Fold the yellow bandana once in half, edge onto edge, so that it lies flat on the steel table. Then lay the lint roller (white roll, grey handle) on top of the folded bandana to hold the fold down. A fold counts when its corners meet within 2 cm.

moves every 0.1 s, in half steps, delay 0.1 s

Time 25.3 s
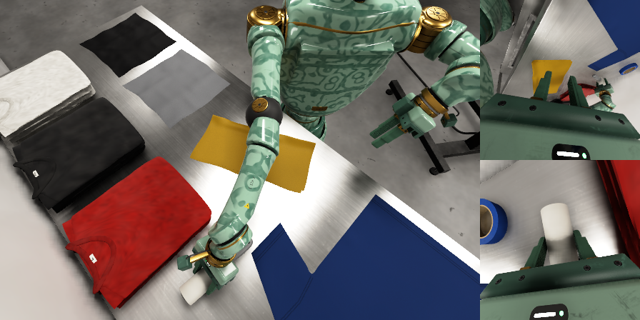C562 R470676252465585460437510577051e509620344 L584638337448584483475466409033e679616359

R500500500
hold
hold
R502474502
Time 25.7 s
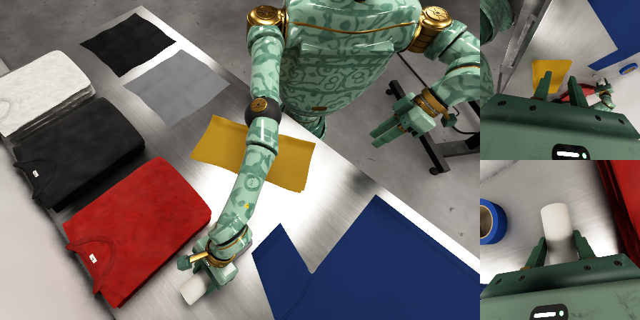C562 R470676252465585460437510577050e509620344 L584638337448584483475466409033e679616359

R503444505
R505418507
R505408509
R504404511
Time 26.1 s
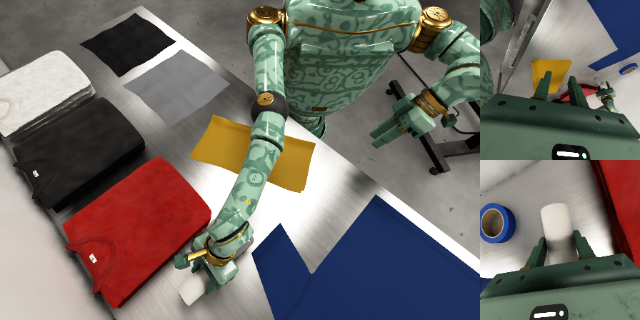C562 R471664253466585460437511577050e514611344 L584638337448584483475466409033e679616359

R504406513500498500500
R512420528500490500500e548430516
R519438548500480500500
R528468567500470500500
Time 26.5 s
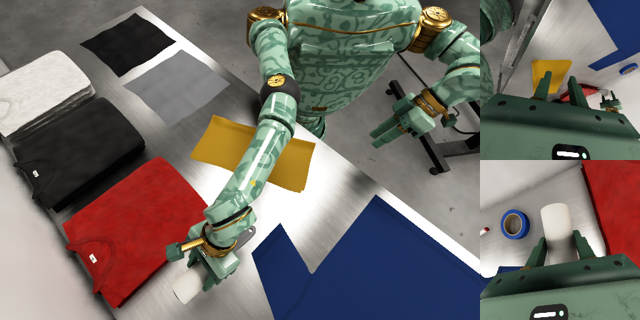C562 R472648255467585458434511575050e519601345 L584638336448584483475466409033e679616359

R532492578500464500500
R531506582502462500500
R531508582502462500500
R533508582502460500500e514424549
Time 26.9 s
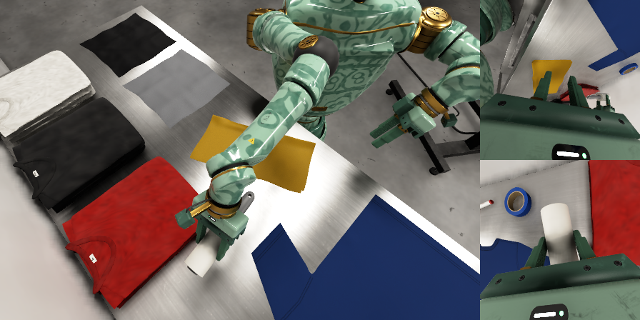C562 R478645270478584451418511557050e534584354 L584638337448584483475466409033e679616359

R533508584502460500500e498424548
R533508584500460500500
R531510582500460498500
R531510582502460498500
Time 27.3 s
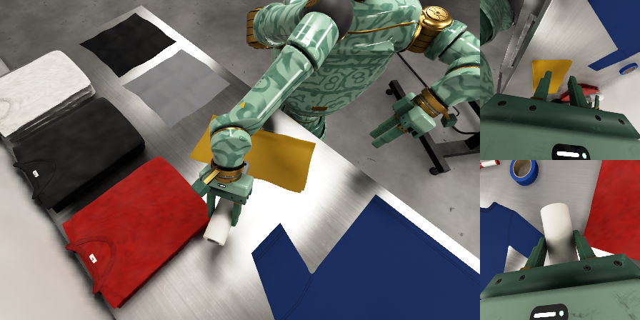C562 R485646288491584447406510531050e535568364 L584638337448584483475466409033e679616359

R533508582502460500500
R533506584500462500500e483460542
R533506584500462500500e490470535
R533508584500460498500e493476529
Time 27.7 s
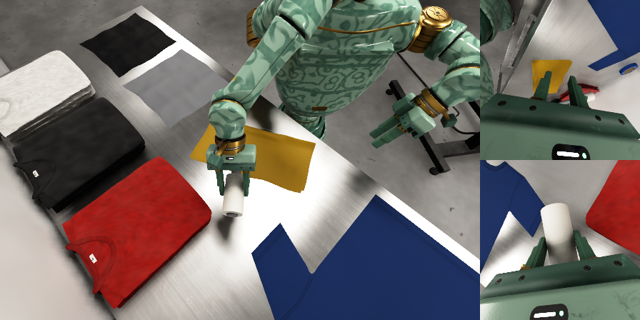C562 R492648305506584447401510504050e531558374 L584638337448584483475466409033e679616359

R533508584502460498500e490476527
R531510586502460500500e485476528
R531508586500460500500e483476528
R531508586500460500500e479478527
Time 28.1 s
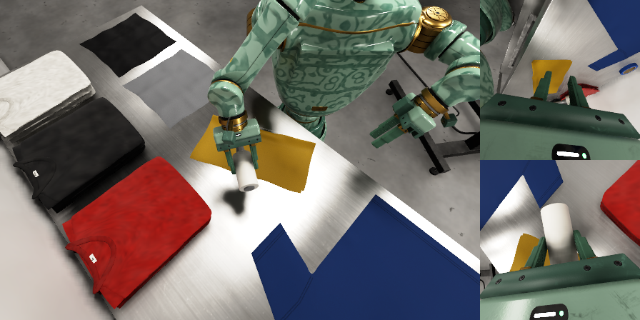C562 R498650322521585451403510476050e530553380 L584638337448584483475466409033e679616359

R531512584500462500500e475480526
R528526577502466498500e474490508
R522542564502470498500e474506484
R512554538502480500500e481524456
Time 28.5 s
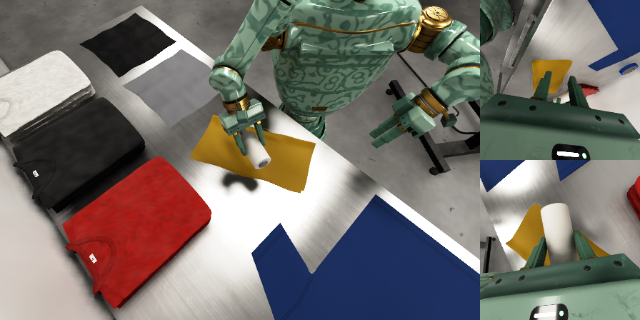C562 R505653339533584458413510451050e526549385 L584638337448584483475466409033e679616359

R506560515500492500500e491538440
R501558504e496546435
R500556502e502548439
R500548502e504546448
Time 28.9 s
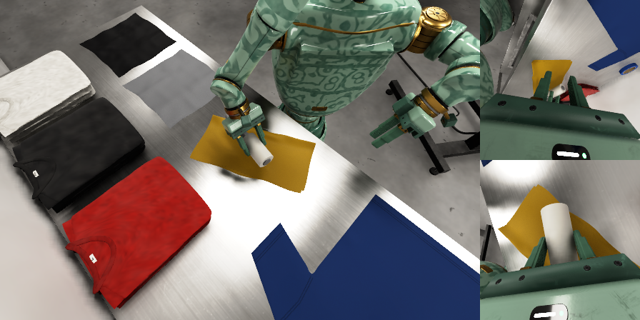C562 R507665344537584462418511444050e523556374 L584638336448584483475466409033e679616359

R500540502e505542458
R500522500
hold
hold
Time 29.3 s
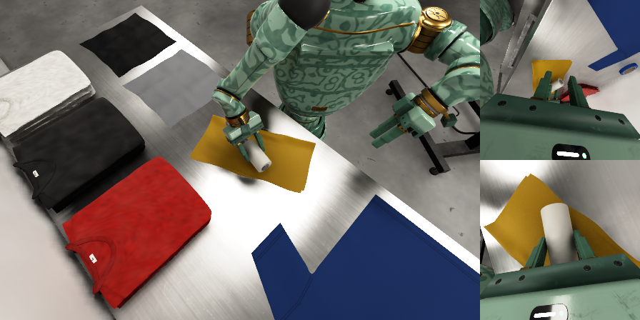C562 R507673345537585462418511444050e524564365 L584638336448584483475466409033e679616359

hold
R500500502
R500504502
R502508502
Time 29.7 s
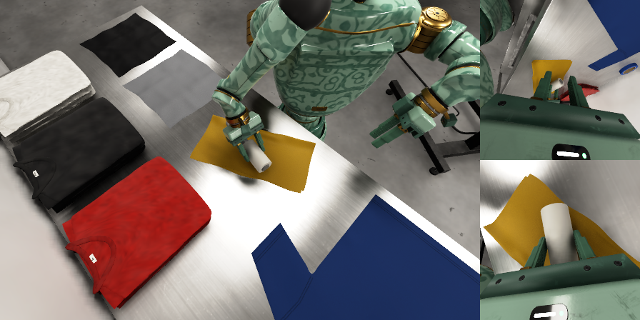C562 R507673344537585462418510444050e524564365 L584638337448584483475466409033e679616359

R502508500e508514489
R500510500
R500510500
R500510502
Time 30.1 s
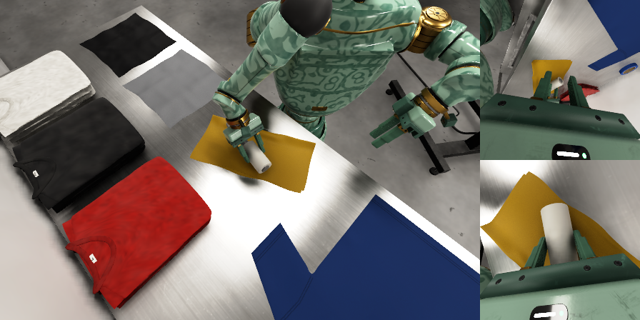C562 R507675344537585462418510444050e524566363 L584638337448584483475466409033e679616359

R500498502
R498498500
hold
hold
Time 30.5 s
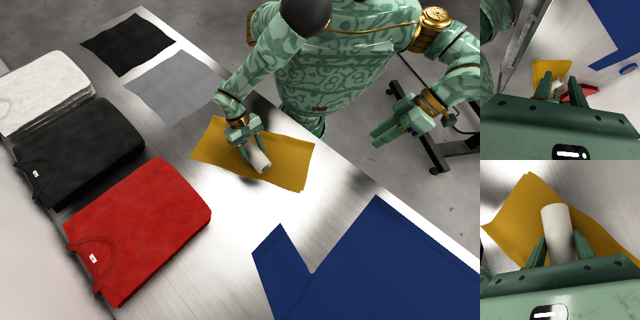C562 R507675344537585462418510444050e525567363 L584638336448584483475466409033e679616359

hold
hold
R500500502500500500510
hold
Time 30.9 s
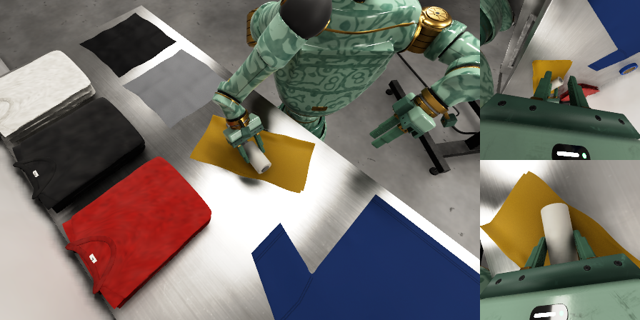C562 R507675344537585462418510444060e524567363 L584638337448584483475466409033e679616359

R502498502500500500505
R502498500
R500498500500500500514
hold
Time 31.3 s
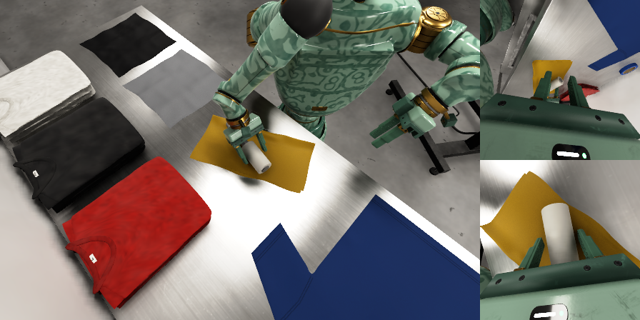C562 R507675345537585462418510444078e525567363 L584638337448584483475466409033e679616359

hold
hold
R500490502
R499470504
R499452504
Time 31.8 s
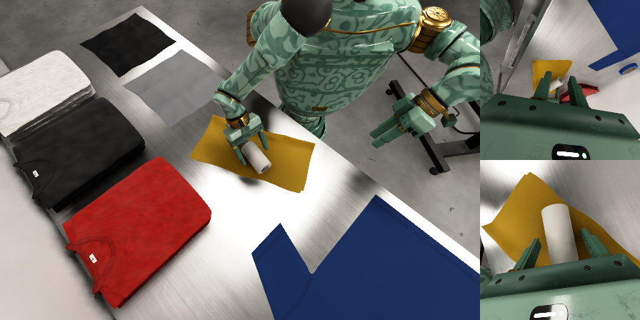C562 R507674345537585462418511444079e525566363 L584638336448584483475466409033e679616359

R497444504
R497440504
R497430504502500500500
R489420504502502500500
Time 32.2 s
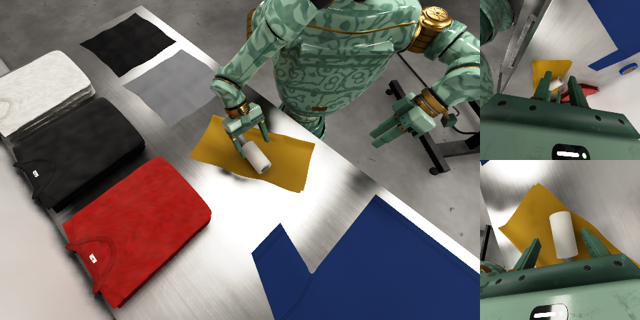C562 R506662345537585462418510444079e529558372 L584638337448584483475466409033e679616359

R473414506500508500500
R446424508500516500500
R416446509500526500500e461474528
R393462509500532498500e449486500
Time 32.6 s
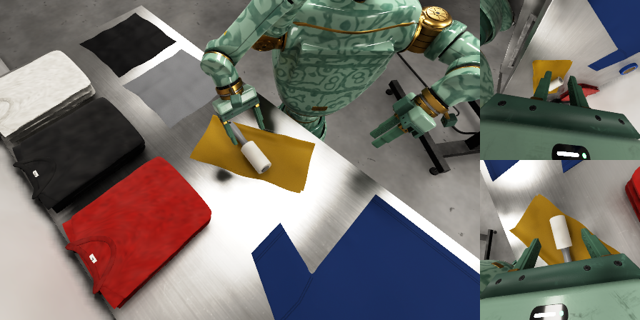C562 R498646346533585459413510451079e532551385 L584638337448584483475466409033e679616359

R385470510500534498500e455500479
R387472512500536500500e460510469
R387472512500536502500e461516463
R389472512500536502500e463524455
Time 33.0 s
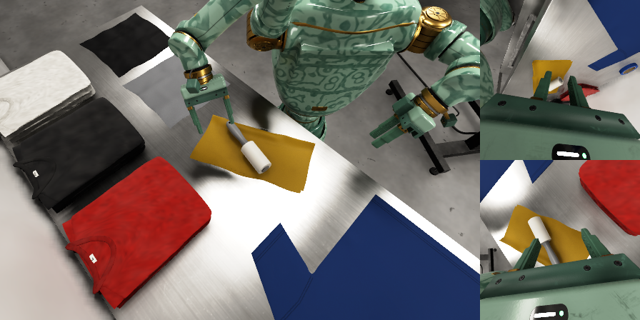C562 R475639348523585452404511474079e522549383 L584638337448584483475466409033e679616359

R391474511500534500500e458522461
R403478509500530500500e458518471
R424482508500524502500e468520473
R450488506500516502500e482520473
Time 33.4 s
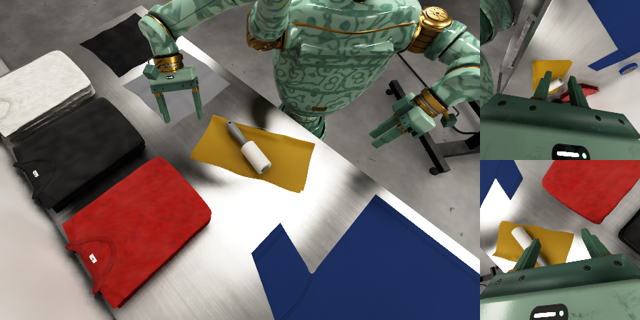C562 R454634350512585448401511496079e513553376 L584638337448584483475466409033e679616359

R477494502
hold
hold
hold
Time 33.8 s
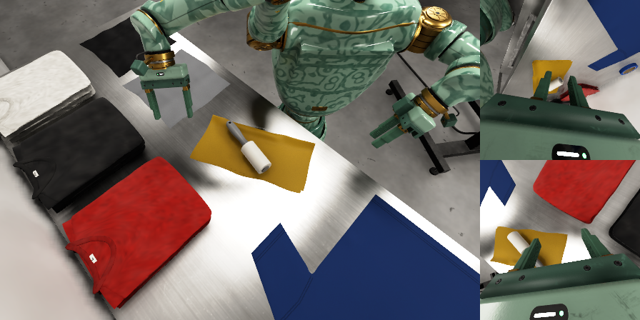C562 R450633351508585448401510501079e511556373 L584638337448584483475466409033e679616359

hold
hold
hold
hold
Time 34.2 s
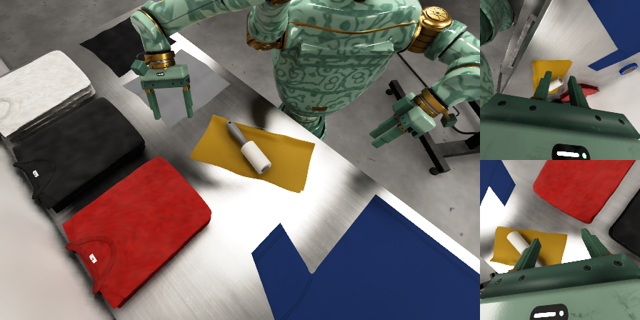C562 R450633351508585447401510501079e511556373 L584638337448584483475466409033e679616359

hold
hold
hold
hold
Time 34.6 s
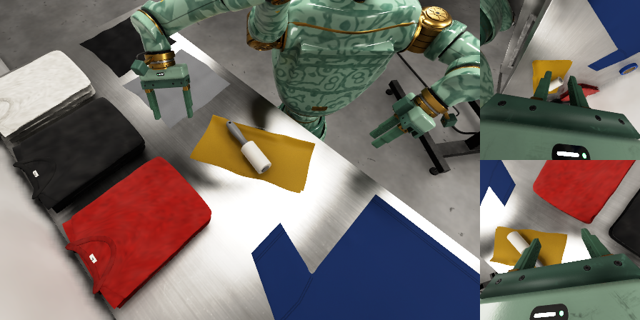C562 R450633351508585447401510501079e511556373 L584638337448584483475466409033e679616359

done
